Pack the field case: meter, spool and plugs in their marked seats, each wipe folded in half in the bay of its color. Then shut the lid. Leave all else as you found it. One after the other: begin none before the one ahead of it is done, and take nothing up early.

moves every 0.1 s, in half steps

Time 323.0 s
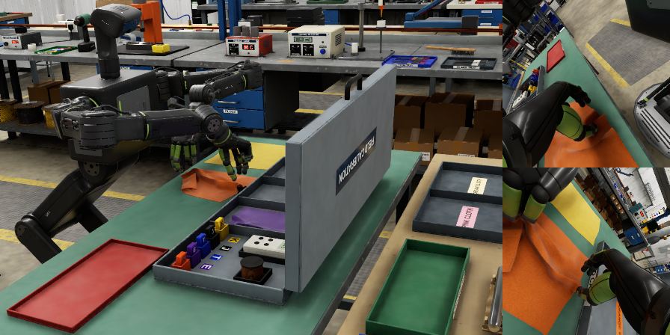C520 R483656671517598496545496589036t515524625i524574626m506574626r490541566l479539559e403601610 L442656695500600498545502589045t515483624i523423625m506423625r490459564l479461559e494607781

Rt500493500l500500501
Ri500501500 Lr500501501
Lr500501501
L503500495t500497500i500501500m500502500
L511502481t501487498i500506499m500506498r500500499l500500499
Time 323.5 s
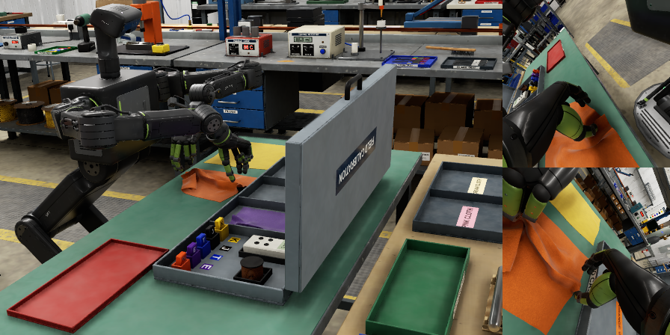C520 R483656670517598496545496589045t515517625i524576625m506577626r490541566l478539560e403601610 L443655695500600498545502589045t515483624i524423625m506423625r490460566l479461559e494607781

L518504465t500490500i500511500m500511500r500500501l500500501
L525506452t500489500i500512500m500511500
L530510445t500499501i500504500m500503501r500500501l500500501
L532516447t500498500i500505500m500505500e499508463
L528520458t500497500i500505500m500505500
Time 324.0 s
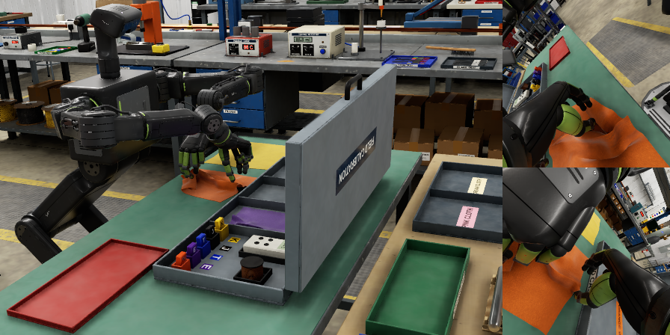C520 R483656670517598496545496589045t515517625i524576625m506577626r490541566l478539560e403601610 L450658682499600499545502589022t515472624i524435625m506434625r490460566l479461560e494609772

L520522474i500504500
L511522488t500496500i500505500m500505500
L505520496t500496500i500505500m500505500
L500516500t500496500i500505500m500505500
L500512503t500496500
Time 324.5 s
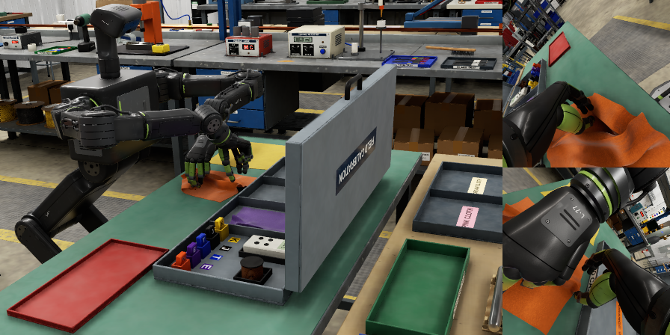C520 R483656670517598496545496589045t515517625i524576625m506577626r490541566l478539560e403601610 L453664678499600498545502589009t515466624i524442626m506442625r490460566l479461560e494613769

L496506501t500499500
L490502500t500494499i499504499m500503499r500500498l500500498
L479500499t500498500i501500500m501500500r500500499l500500499
L468498498t500497499i500501500m500502499
L462498497t500501501i501497501m500499501r500500501l500500501
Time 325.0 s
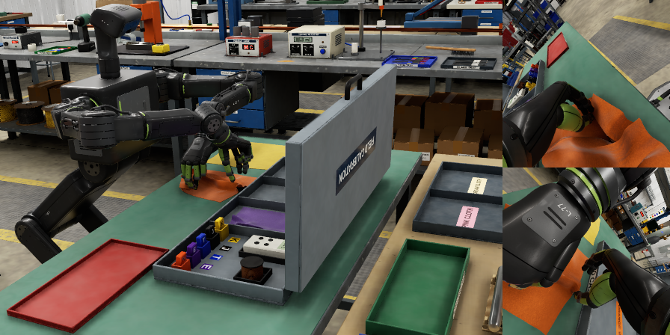C520 R483656670517598496545496589045t515517625i524576625m506577626r490541566l478539560e403601610 L450665677499600498545502589000t515461624i523447625m507445625r490460565l479461559e494613767

L461498495i500497501m500499500
L458498495i501496501
L456498496i501496501m500499500
L456498496
L456500496e495494471
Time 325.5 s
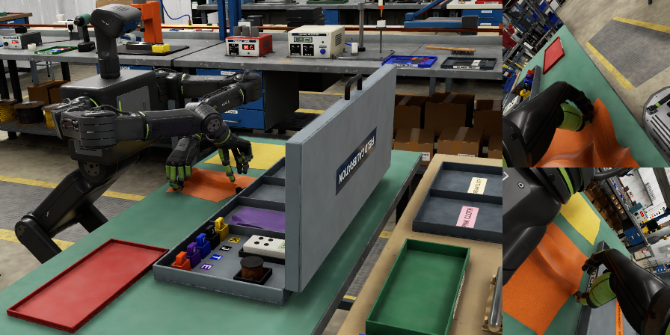C520 R483656670517598496545496589045t515517625i524576625m506577626r490541566l478539560e403601610 L439665675500600498545502589004t515462625i524443626m506444625r490460566l479461560e493613760

L456500496e494494469
L456498496t500500499i499501500e492496471
L459498497i499502500
L456498496t501499499
L466492496
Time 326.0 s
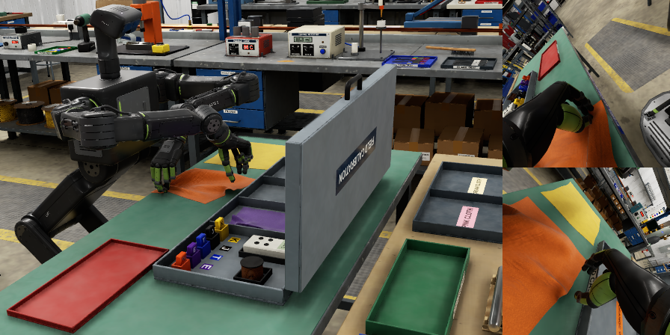C520 R483656670517598496545496589045t515517625i524576625m506577626r490541566l478539560e403601610 L427665674500600498545502589004t514463624i523444626m506444625r490460566l479461560e490612752

L486482498
L500474500
L504470502
L503470500t500500501
L503472500
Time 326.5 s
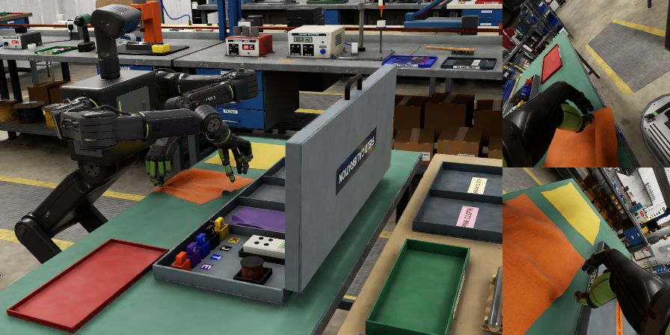C520 R483656670517598496545496589045t515517625i524576625m506577626r490541566l478539560e403601610 L426659673500600498545502589003t515462624i523444626m506444625r490460566l479461560e490608751

L501478502
L501488502
hold
hold
hold
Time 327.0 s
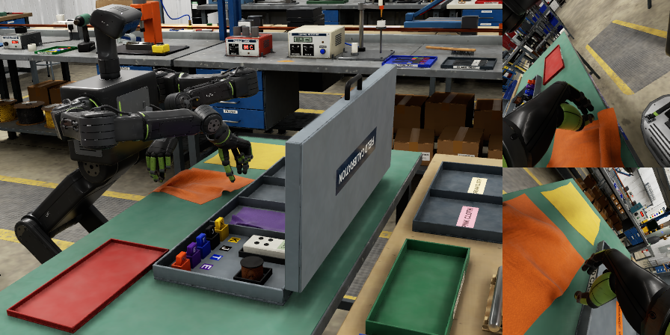C520 R483656670517598496545496589045t515517625i524576625m506577626r490541566l478539560e403601610 L426657673500600498545502589003t515462625i523444626m506444625r490460566l479461560e490607751

R470500485t500506500i500495500m500494500 L517496522t500506500i500494500m500494500
R442502469t500512500i500489500m500489500 L535494541t500505500i500495500m500495500
R432504462t500513500i500488500m500488500 L541494549t500511500i500489500m500489500
R434504465t500505499i500498500m500497499 L541496549t500504500i500496500m500496500e515498570
R435506467t501514496i499494498m500493497r500500498l500500498e433504479 L543496548t500512500i500488500m500488500e512498570
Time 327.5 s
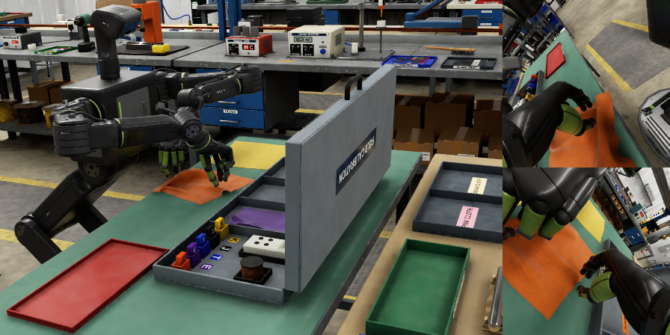C520 R468658662518598496545496589023t515529624i524567625m506566625r490541566l478539560e389603604 L436656683500600498545502589021t515471625i523435626m506435625r490460566l479461560e493607764

R441508470t500504500i500495500m500495500r500500501l501500500 L543496548t500504500i500497500m500497500e509502569
R457510478t500501501i500496500m500497501 L544494549t500514500i500487500m500487500e505502570
R470518485t499498502i501498501m500498502r500500501l500500501 L543498548
R481520492t500502500i500496500m500495500 L526496530
R486520496t500505500
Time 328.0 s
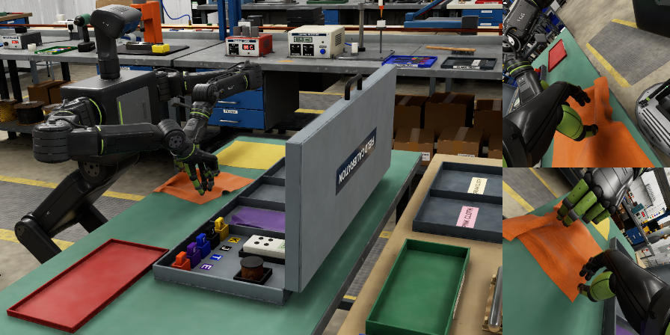C520 R459662657517598496545496589010t515534624i524560625m506559626r490541566l479539560e377605601 L445655693499600498545502589049t515485625i523421626m506421625r490460566l479461560e494608781

R489522496t500505500i500495500m500496500 L498498501
R491522495t500507498i500497499m500497499r500500499l500500499
R498512497t500501500i500498500m500499500r500499500l501500500
R506502498
R515498493i500501500r500500501
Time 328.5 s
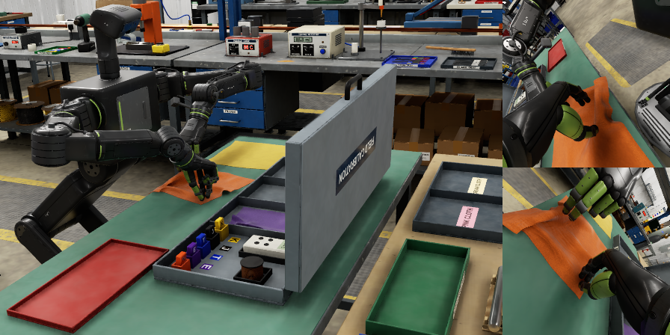C520 R458666655517598496545496589003t515538624i524556625m506556625r490540566l479539560e376607601 L445655693500600498545502589050t515486625i523421626m506421625r490460566l479461560e494608781

R521498491t500504499i500498499m500497499r500501499l500500499
R526500487t500507497i499497499m500496498r500500497l500500497
R529498485t500506498
R529498485t499496501i500501501m500502501r500500501l500500501
R530498486i501502501l500500502
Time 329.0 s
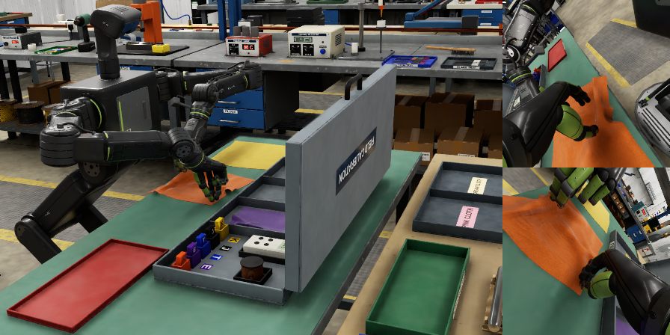C520 R465666652517598496545496589000t515542623i523554625m506553624r490540564l479539557e381608602 L445655693499600498545502589050t515486625i523421626m506421625r490460566l479461560e494608781

R530498486
R532500485i501502501l500500501
R529500485m500501500
R526498487i500502501
R515494493
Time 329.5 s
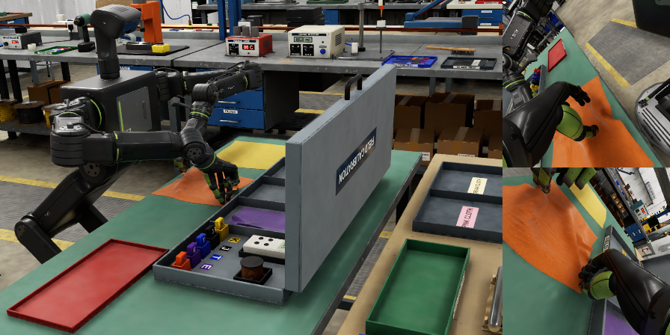C520 R473665647517598496545496589004t515538624i524556626m506556625r490540566l479539560e387608603 L445655693500600498545502589050t515486625i523421626m506421625r490460566l479461560e494608781

R506486501
R502474506
R503468513t500494500i500505499m500506500
R509470534t500492500i500507499m500508500
R515478557t500495500i500505499m500505500e533476512
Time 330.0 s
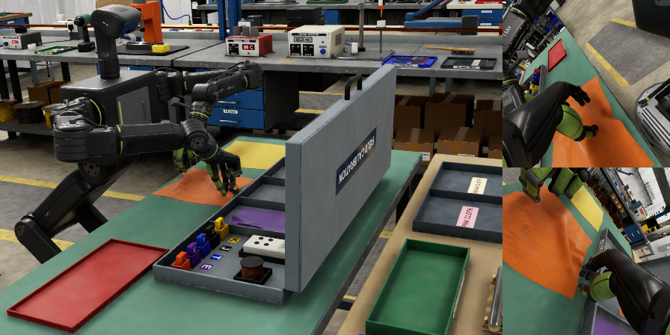C520 R475660652517598496545496589015t515532624i524562625m506562625r490540566l479539560e389606604 L445655693500600498545502589050t515486625i523421626m506421625r490460566l479461560e494608781

R521484575t500486500i500514500m500514500
R523486581t500494500i500505500m500506500
R518488570t500485500i500514500m500515500
R513490551
R506494526
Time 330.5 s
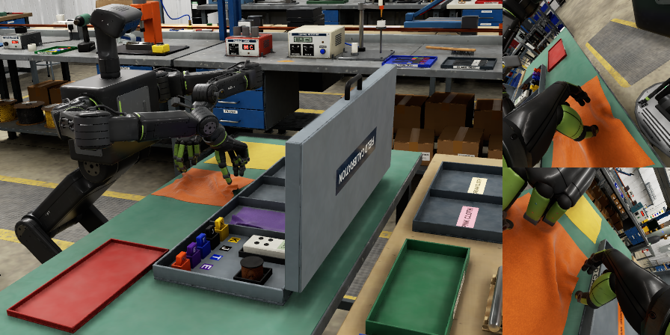C520 R480657669517598496545496589047t514516624i524578625m507578625r490540566l479539560e400600609 L445655693499600498545502589050t515486625i523421626m506421625r490460566l479461560e494608781

L498498501
R498498501
hold
R499500506t501506500i500495500m500494500
R508502527m500490500
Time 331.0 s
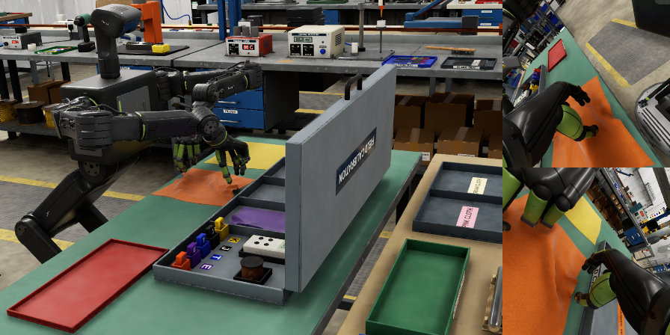C520 R480657669517598496545496589048t515515624i524578625m507579625r490540566l479539560e401600609 L445655693499600498545502589050t515486625i523421626m506421625r490460566l479461560e494608781

R518506552t500511500i500490500m500488500
R523508564t500511500i500489500m500488500
R520508561t500503500i500496500m500495500
R516510549t500503500i500495500m500495500
R512514534t500503500i500496500m500495500
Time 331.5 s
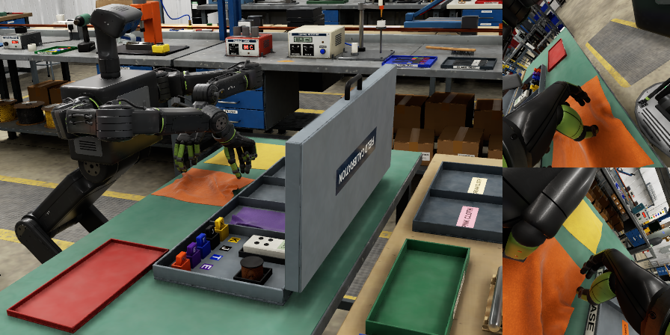C520 R486660684517598496545496589024t515526624i524566625m507564625r490540566l479539560e412599616 L445655694499600498545502589050t515486625i523421626m506421625r490460566l479461560e494608781

R506518521
R502518512t500505500i500495500m500495500
R499520508t500505500i500495500m500495500
R501520507t500505500i500495500
R502512503t500505500i500495500
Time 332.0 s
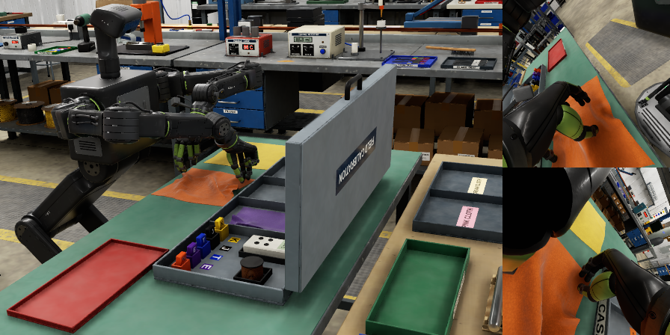C520 R487666687517598496545496589009t515533625i524558625m507556626r490540566l479539560e415601618 L445655693499600498545502589050t515486625i523421626m506421625r490460566l479461560e494608781

R507502502t500505500
R514500502t500505499m500497499
R521500504t501511496i498495498m499493497r500500498l500500498
R524500504t501513496i498494498m499492497r500500497
R522498503t500507498i499497499m500495499l501500497
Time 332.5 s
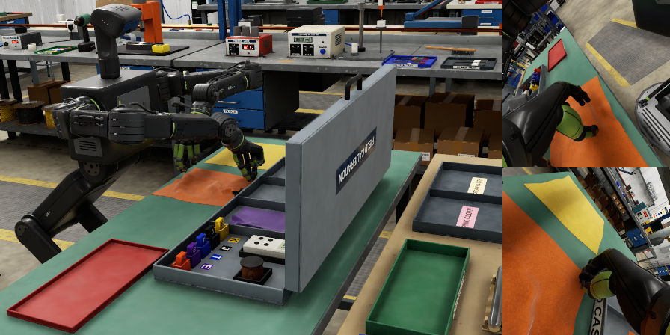C520 R491666688517598496545496589000t516542622i523553624m506550623r490540564l479539558e418602620 L445655693499600498545502589050t515486625i523421626m506421625r490460566l479461560e494608781

R520498502t499495502i501503501m501505502r500500502l500500501
R514496502t499495502i501504502r500500502
R506490501i501504502m500505501
R500484500i501504501r500500501l500500501
R496476498i500501500
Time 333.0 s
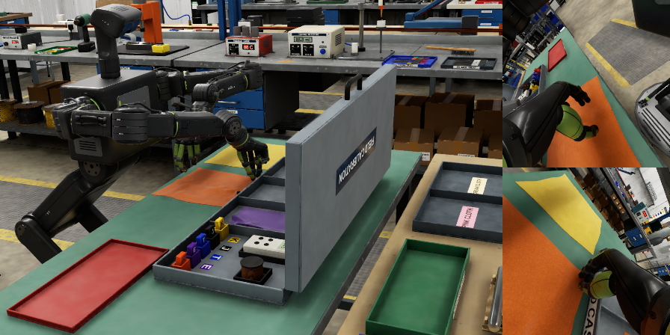C520 R495664688517598496545496589004t515538625i524557626m506556625r491540566l479539559e420603622 L445655693499600498545502589050t515486625i523421626m506421625r490460566l479461560e494608781

R490470490t500495500i500504499m500505500
R477470475t500492500i500506500m500508500
R465476459t500495500i500504500m500505500
R452482446t500486500i500513500m500514500
R444486440t500496500i500504500m500504500
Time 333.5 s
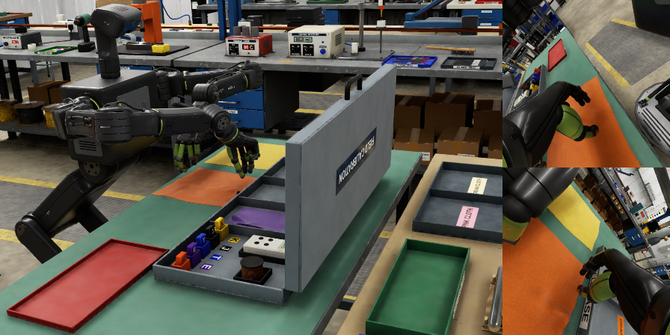C520 R486658678518598496545496589026t515527625i524567626m506567625r491540566l479539559e411600615 L445655693499600498545502589050t515486625i523421626m506421625r490460566l479461560e494608781

R452488449t500486500i500514500m500514500
R466492463t500489500i500511500m500511500
R482496481m500510500
hold
hold
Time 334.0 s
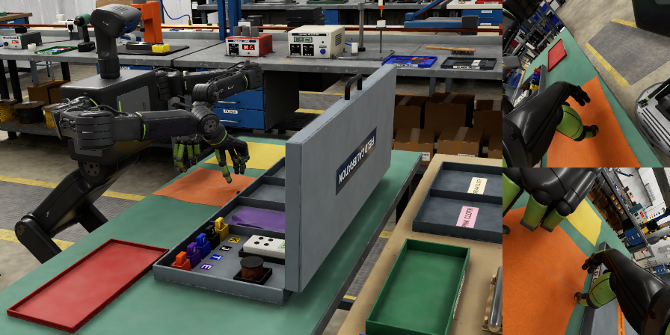C520 R480657671517598496545496589050t515515625i524579626m506579625r491540566l479539559e401601609 L445655693499600498545502589050t515486625i523421626m506421625r490460566l479461560e494608781

hold
R498510497t500496500i500503500m500503500
R497522492t500495500i500505500m500505500
R495532491t500494500i500506500m500506500
R495532491
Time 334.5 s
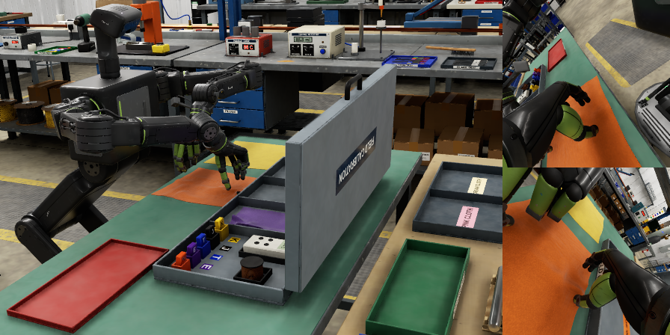C520 R480662669517598496545496589061t515509625i524585626m507585625r491540566l479539559e401603609 L445655693499600498545502589050t515486625i523421626m506421625r490460566l479461560e494608781

R496526495
R499516498
R500508500
R498506501
hold
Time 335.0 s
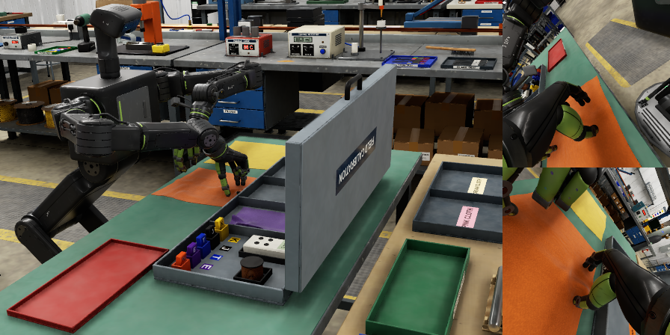C520 R480666669517598496545496589063t514508625i524586626m507586625r491540566l479539559e401605609 L445655693500600498545502589050t515486625i523421626m506421625r490460566l479461560e494608781

Rt501499500
hold
Rt501503500i500499500m500498500
Rt501512499i499495500m500494499r500500498l500500499
Rt502524497i499489499m499489498r500500497l501500497
Rt502532495i499485499m499486497
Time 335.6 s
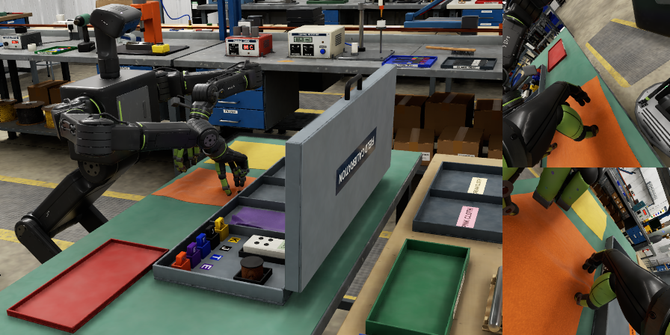C520 R480666668517598495545497589043t515520624i523578625m506578624r491540564l479539558e401605609 L445655693499600498545502589050t515486625i523421626m506421625r490460566l479461560e494608781

Rt502521497r500500497l501501497
Rt500505499m500494500r499500497l501500497
Rt499477503i501510500m501511502r499500502l500500502
Rt499482503i501508500m501507502r499501504l500499503
Ri501509501m500505502r500501504
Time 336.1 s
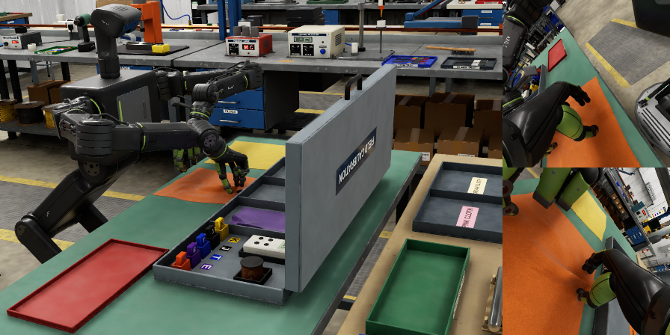C520 R480666669517598496545496589041t515523623i524578625m506578625r490540564l479539558e401605608 L445655693499600498545502589050t515486625i523421626m506421625r490460566l479461560e494608781

Rt500498501i500497500m500496500r500500502l500500502
Rm500496500
Rt500503501i500490500m500495500
Ri500495500m500496500
Rt500508500i500491500m500490500
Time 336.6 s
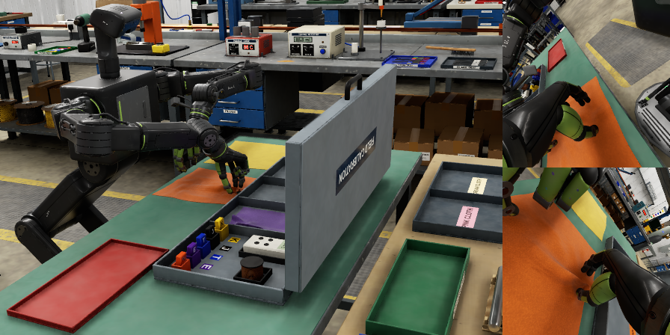C520 R480666669517598496545496589034t515523624i524572625m506571625r490540566l479539559e401605609 L445655693500600498545502589050t515486625i523421626m506421625r490460566l479461560e494608781

Rt500504500i500495500m500495500
Rt500510500i500490500m500491500
Rt501506499i500498500m500499500
Rt502518495i499493498m500493497r500500498l500500498
Rt503529490i498488496m499488495r500500497
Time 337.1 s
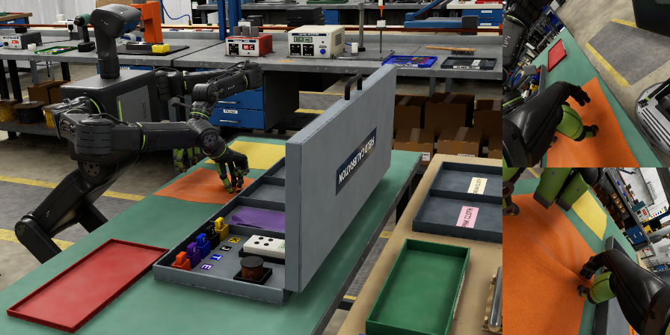C520 R480666668517598496545496589012t516535623i523562625m506562624r490540565l479539558e401605608 L445655693499600498545502589050t515486625i523421626m506421625r490460566l479461560e494608781

Rt503529489i498486496m499486495l501500497
Rt502517493r500500497
Rt501507497m500496499r500500497l501501497
Rm500496499
Rt501508497i499492497m500495499r500500497l500500498
Rt501510496i499491497l500500498
